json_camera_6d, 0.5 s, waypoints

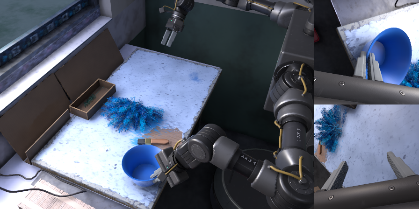R 45 -300 1505, -41 90 15, -26 -27 93, 85. L -5 243 1021, -52 52 68, -47 -84 29, 6. Camera 955, 0 -74 -68
{"right": {"position": [0.045, -0.300, 1.505], "rotation": [-0.873, -0.341, -0.349, -0.263, -0.273, 0.925], "gripper": 0.085}, "left": {"position": [-0.005, 0.243, 1.021], "rotation": [-0.714, 0.167, -0.680, -0.467, -0.837, 0.285], "gripper": 0.006}}

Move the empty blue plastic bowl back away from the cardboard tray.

{"right": {"position": [0.045, -0.301, 1.506], "rotation": [-0.873, -0.341, -0.347, -0.261, -0.273, 0.926], "gripper": 0.085}, "left": {"position": [-0.004, 0.256, 1.034], "rotation": [-0.702, 0.173, -0.691, -0.479, -0.833, 0.278], "gripper": 0.000}}
